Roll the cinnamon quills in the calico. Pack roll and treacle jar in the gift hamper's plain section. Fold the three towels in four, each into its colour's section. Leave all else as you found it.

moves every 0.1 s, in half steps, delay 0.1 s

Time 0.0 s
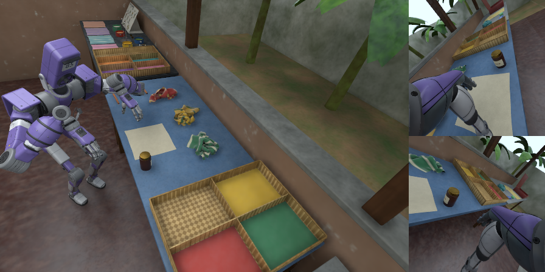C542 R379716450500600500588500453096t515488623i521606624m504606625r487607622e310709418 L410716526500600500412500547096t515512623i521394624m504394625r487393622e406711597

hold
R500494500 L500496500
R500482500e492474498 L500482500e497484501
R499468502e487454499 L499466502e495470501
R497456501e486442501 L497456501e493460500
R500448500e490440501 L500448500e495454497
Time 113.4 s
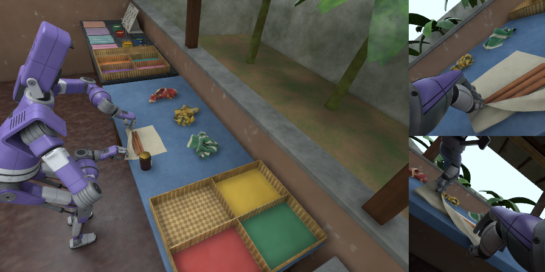C542 R406755478558576530568435534028t515525624i521569625m504568625r487570622e395721389 L407743530508600504411509455000t517458625i524451625m504456624r488453622e331700574

R505510503
R509504505499500502500
R513502505498500503500
R513502505498500503500
R511500504498500503500
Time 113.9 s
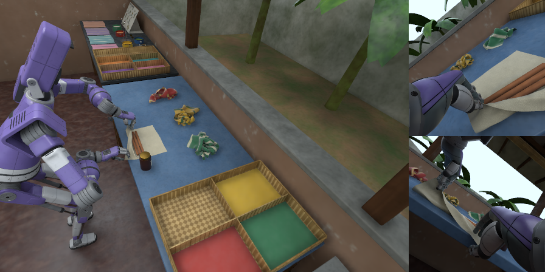C542 R408757479559575530568434534029t515525624i521569625m504568625r487570622e395722390 L407743530508600504411509455000t517458625i524451625m504456624r488453622e331700574

R509498505
R505498503
hold
hold
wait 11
R500500500499500502500t500501500i500499500m500499500r500499500
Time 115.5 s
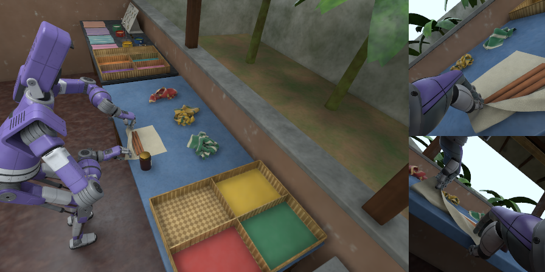C542 R409757480558576529568435534029t515525624i521569625m504568625r487570622e396721390 L407743530508600504411509455000t517458625i524451625m504456624r488453622e331700574

R500500500497500505500t500503500r500496500
R498500499496500507500t500507499i500496500m500498500e508492502
R498500499495500509500t500504500i500496500m500496500r500496500
R500498500497500510500t500501500i500499500m499500500r500496500
R500498500498500508500t500504499i500498499m500498499r500495500
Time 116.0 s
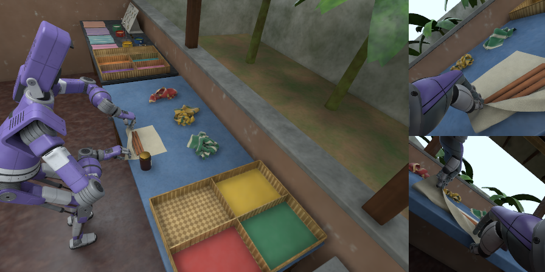C542 R409757480552581527572441536020t515529624i521565625m504565625r487565622e398720390 L407743530508600504411509455000t517458625i524451625m504456624r488453622e331700574

Rt500502500i500497500m500496500r500497500
R498500499t500501500i500498500m500499500r500497500
R497498498t500504499i500497499m500499500
R494496499t501510497i500494498m500498499r500497500
R494496499t501511497m500497499
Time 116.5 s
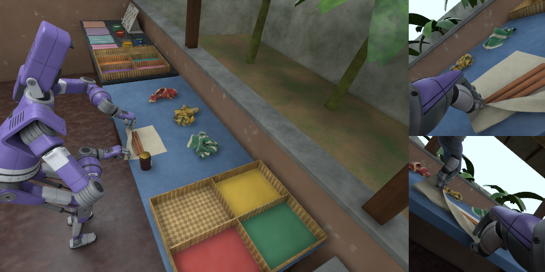C542 R408756479551582526573443537014t515533623i521562624m504564625r487560622e398719390 L407743530508600504411509455000t517458625i524451625m504456624r488453622e331700574

R495496497t501507498i500496499
R495498497i500498500m500498500
R497498498t500501500i500498500r500499500
R497498498t500501500m500498500
R498498499t500502500i500498500r500498500
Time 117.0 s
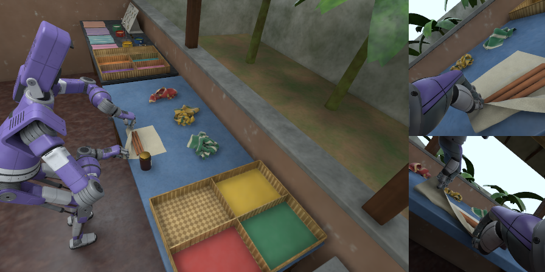C542 R407756479551582526573443537001t516542621i521556623m504560624r487558622e397720389 L407743530508600504411509455000t517458625i524451625m504456624r488453622e331700574

Rm500498500
Rt500502500i500498500r500498500
Rt500503500i500497500m500498500r500498500
Ri500496499
Rt500504499m500498500r500498500
Rt500504499i499495499m500498500r500498500
hold
Rt500505499m500498500r500498500
Rt501506498i500495498
R501496498m500498500r500498500
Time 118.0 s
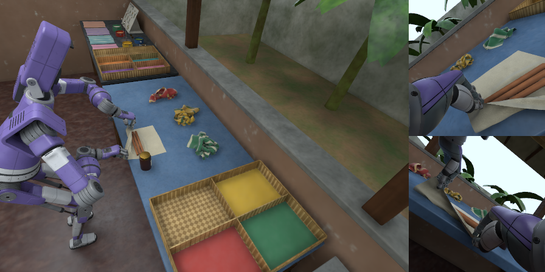C542 R407755479551582526573443537000t515543622i520555625m504555624r487552622e397720389 L407743530508600504411509455000t517458625i524451625m504456624r488453622e331700574

R503492499499500502500t501507498i500494498m500498499
R506486501
R509482501498500503500
R511480502497500505500r500499500
R511480502497500505500i500493498m500498500
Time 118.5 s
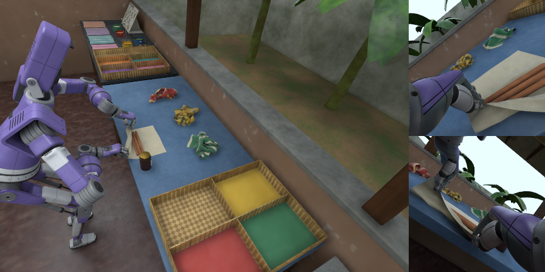C542 R408752479549584525575445537000t516544623i521555625m504554624r487551622e399718389 L407743530508600504411509455000t517458625i524451625m504456624r488453622e331700574

R509482501
R507486500499500502500
R504492500499500502500t501508497r500499500
Ri499493497m500498499
hold
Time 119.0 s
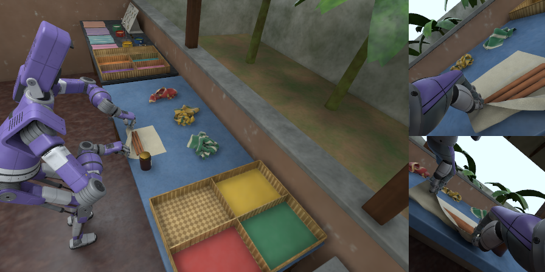C542 R410749479547585524576447538000t516543623i521554625m504553624r487550622e400716389 L407743530508600504411509455000t517458625i524451625m504456624r488453622e331700574

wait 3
R504494500499500502500
R511490502497500505500
R519482504495500509500e520480505 L499498502
R526478506494500510500e526474506 L501498503
R531476507494500515500 L501498503
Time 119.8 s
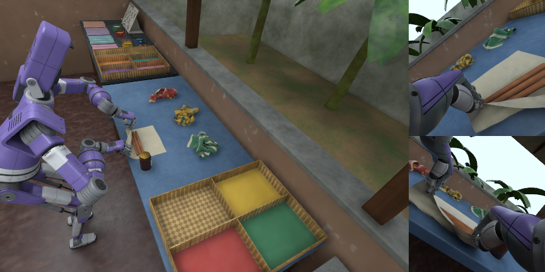C542 R413746479544587522578451539000t516544623i521554625m504553624r487549622e402714389 L407743530508600504411509455000t517458625i524451625m504456624r488453622e331700574

R533476508493500517500 L501498503
R533478508493500517500 L501498503
R530486508491500516500
R527492509491500516500 L501500503
R526498511493500517500 L502500504
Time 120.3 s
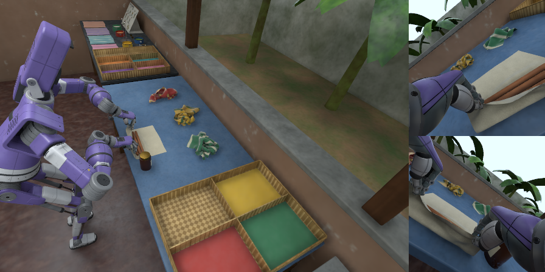C542 R420742481531594515584466542000t516544623i521554625m504553624r487549622e408707391 L407743531508600504411509455000t517458625i524451625m504456624r488453622e331700574

R524500510493500517500 L502500504499500502500
R525500508493500517500 L503500502
R527500509490500517500 L505502503498500503500
R527502509490500517500 L505502503498500503500
R523504509493500517500e515482514 L507502504498500503500
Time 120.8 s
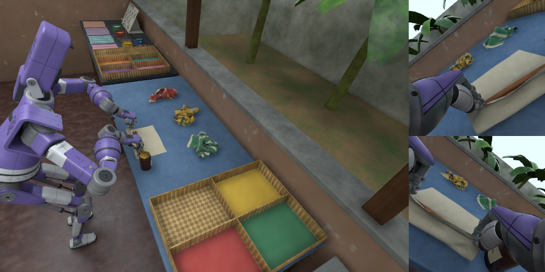C542 R427742483515599507588483544000t515544622i521554625m504553624r487549622e412703394 L408743531506600503411506455000t517458625i524451625m504456624r488453622e331699574

R522502510493500517500 L508502502497500505500
R520504509492500518500 L510506503496500507500
R520508509492500518500 L510508506494500510500
R521514508492500518500 L512512507492500514500
R520516509492500518500 L517514507493500517500
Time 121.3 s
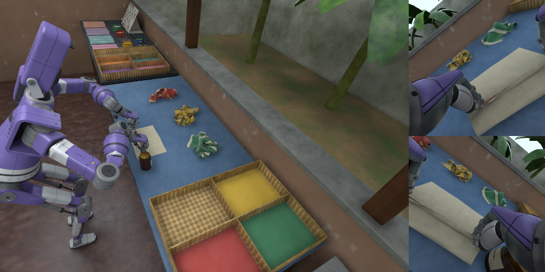C542 R432744486497600499589503545000t515544622i521554625m504553624r487549622e416700399 L411745533497600498411497455000t517458625i524451625m504456624r488453622e334699574

R518518508490500517500 L518514508493500517500
R517518507491500516500 L517514507492500514500e519492495
R511512504494500510500 L510512506494500510500
R507508504496500507500 L507508504495500509500
L503502502
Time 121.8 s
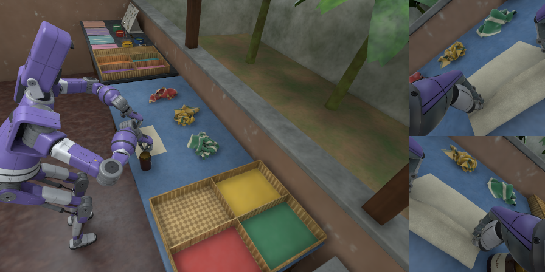C542 R435748487486599493588516544000t515544622i521554625m504553624r487549622e417700403 L413748534486599493412484456000t517458625i524451625m504456624r488453622e337698573

hold
hold
hold
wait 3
R504502500500500504500 L502502501500500504500
R506504501498500508500 L505504503498500508500
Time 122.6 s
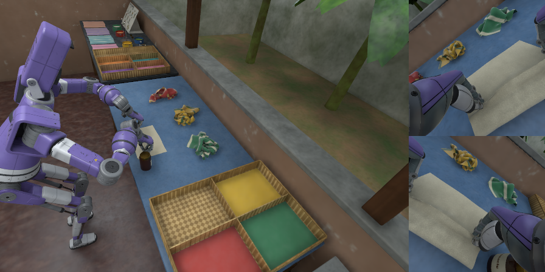C542 R435748487484598492588517544000t515544622i521554625m504553624r487549622e417700404 L414748534485598492412483456000t517458625i524451625m504456624r488453622e338697572

R507504504495500509500 L508504502495500509500
R507502504496500507500 L507504504496500507500
R505502503t500503499i500495498m501500500r500502500 L507502504t500487495i497507497m500498500r500497500
R505500503499500502500t500497501i500500499m500503501r500506500 L506500501499500502500t499493498i498503499m500496501
R507500504t500488502i500507500m500509501r500510500 L508500502t498504499i498494500m500489501r500491500
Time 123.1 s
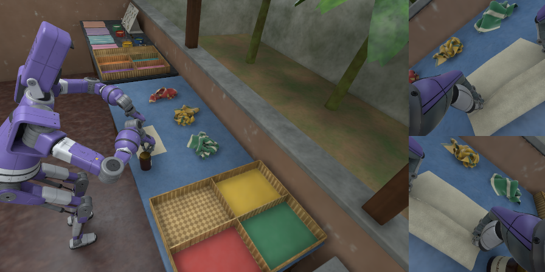C542 R437749488479597490587524544000t515544622i521555625m504553624r487550622e418700406 L415749535479597490413477457000t516458625i523451625m504455624r488452622e340697571

R511500504t500491502i499504500m500505501r500507500 L510500506t499500500i499496501m500493502r500497500
R511500504t500488501i500509501m500508500r500508500 L509500505t499506500i498491500m500488502r500493500
R507498504t500491500i500508500m500507500r500509500 L508500502t500511500i498486499m501487501r500492499
R502492504502500497500i500506500 L503494502501500498500t500513500i499488499m500488500r500487500
R498484503503500495500t500497500i500503500 L498484499503500495500m500491500r500491500
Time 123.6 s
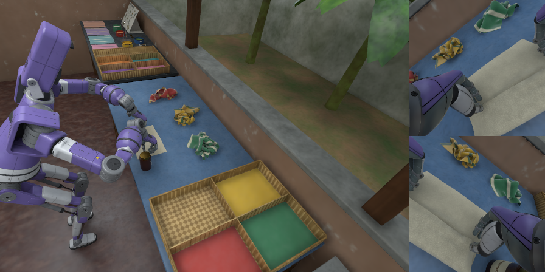C542 R439749489479597489587524544020t515529624i521565625m504564625r487564622e418700408 L417749536479597489413476457012t515465625i521438626m504439626r488441621e341697571

R495474501505500491500 L497472498505500491500m500496500r500494500
R492466502507500488500e503486490 L495466497507500488500r500498500
R491464504506500485500 L495464497508500486500
R490466506506500485500 L493466496506500485500i500501500
R486470504506500485500 L488470493506500485500
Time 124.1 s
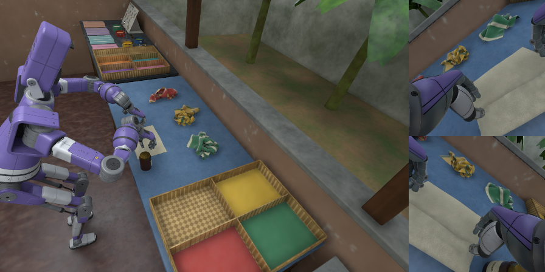C542 R438741490489599494589513545024t515527624i521566625m504566625r487567622e419697406 L417741535489599495411487456024t515473625i521433625m504433626r487433621e340695572

R480474502509500484500 L480474491507500483500
R470478499509500484500 L473478487507500483500
R465478496508500482500 L468480484510500483500e480496511
R463480497508500482500 L466480483510500483500
R465484496506500485500 L470482485507500483500
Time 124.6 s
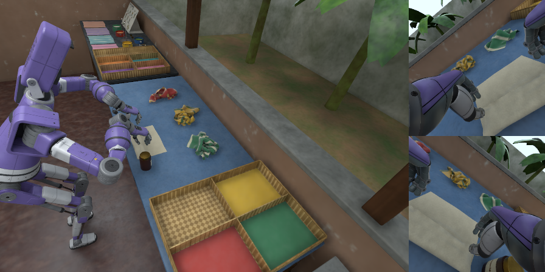C542 R431734490505600503589495545024t515527624i521566625m504566625r487567622e418698404 L411734532505600503411505455024t515473625i521434625m504433626r487433621e335695575

R473490495506500490500 L477488489504500489500
R481494496504500493500 L483494493504500493500
R489498498502500497500 L491498495
hold
hold
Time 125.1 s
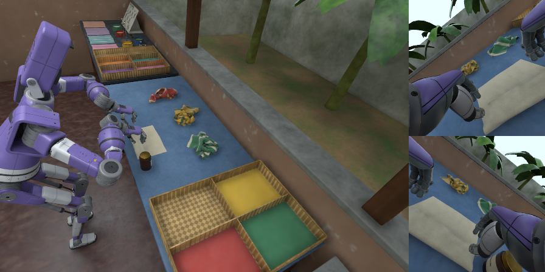C542 R426732490512599507589486544024t515527624i521566625m504566625r487567622e417699403 L406732530513599506411514456024t515473625i521434625m504433626r487433621e332695576

hold
Lt504498500i501495501
Lt528485497i501481501m499488503r500494501
Lt547467485i504448491m499455502r498473503
Lt546450468i505436478m500436493r496444493
Lt521442457i504449476m501430474r495434478
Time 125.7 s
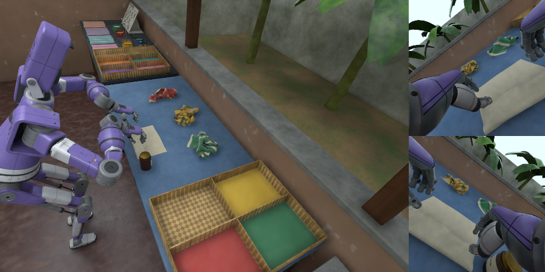C542 R426732490512599507589486544024t515527624i521566625m504566625r487567622e417699403 L406732530512599506411514456035t552453618i523399624m503406630r486417625e332695576

Lt497452462i502471479r497453478
Lt487472477i501488489
Lt492491493i501494494m500493493r500492492
Lt493497500m500497497r500495494
Rt504502500i500505501m500501500 Lt497499501r500497495
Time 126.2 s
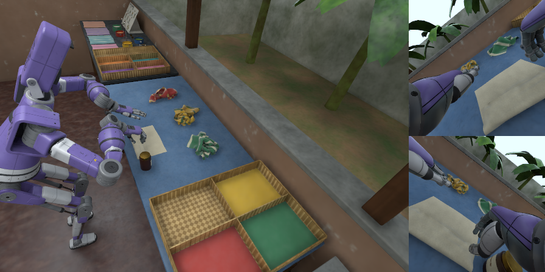C542 R426732490512599507589486544024t515527624i521566625m504566625r487567622e417699403 L406732530512599506411514456030t559398575i527357598m504348603r482358601e332695576

Rt527513498i501523501m500513504r500506501 Li500500499
Rt546532485i503553491m500536504r498527502
Rt547550469i504560480m500567491r496555493 Lt499499499
Rt523558457i504552472m500567478r496566478 Lt500500499
Rt496548462i503529478r497546478
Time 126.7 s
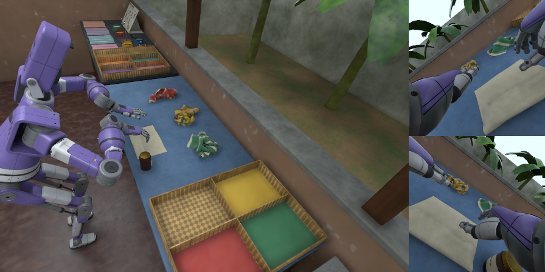C542 R426732490512599507589486544040t567564605i524623614m504618626r484607622e417699403 L406732530512599506411514456029t556396575i527357597m504347602r482356597e332695576

Rt486530476 Lr500500501
Ri501504495m500509492r500509492
Rt495505497r500505495 Lt500499500
Rt497501501m501505495r500504496 Lt503501501i499501502
Lt518518511i498508510m500506506r500502502
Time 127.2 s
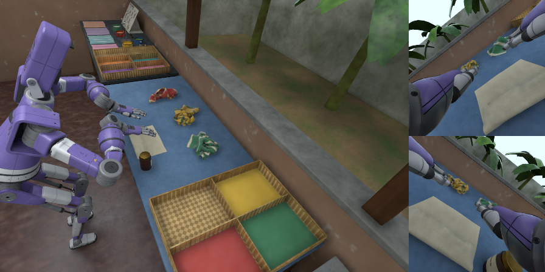C542 R426732490512599507589486544028t557604573i527643597m504651604r483643599e417699403 L406732530512599506411514456030t556396574i527357597m504347602r482356598e332695576

Rt500500501 Lt521547530i496518517m500521516r502511510
Lt500576544i495533524m500536521r503521517
Lt457591541i496526517m500534515r504526518
Lt445573523m500524508r503519511
Lt454544505i499509504m500514503r502516507
